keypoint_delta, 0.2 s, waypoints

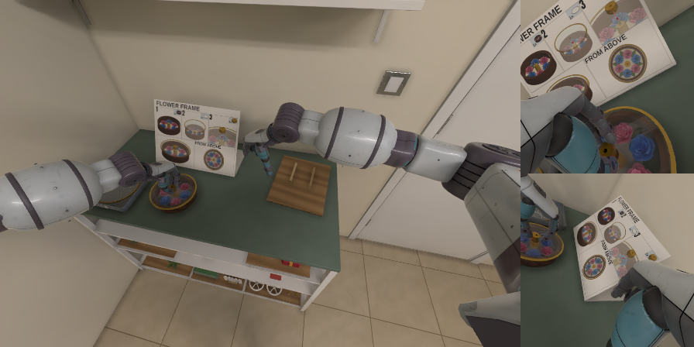R -13 543 556, 0 100 1, -65 0 76, 85, tips 21 -14 152, 22 128 153, 8 54 93. L -366 665 533, -1 100 -1, -12 -1 -99, 16, tips 21 -40 152, 33 -76 154, 8 -77 153. Base. Head -9 48. Camera 733, 0 74 67, 100 0 0

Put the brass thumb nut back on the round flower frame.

R500500500502501497496501503t501500500i500502500m500500500 L496501500499500516506500484t499483494i499508498m500509497
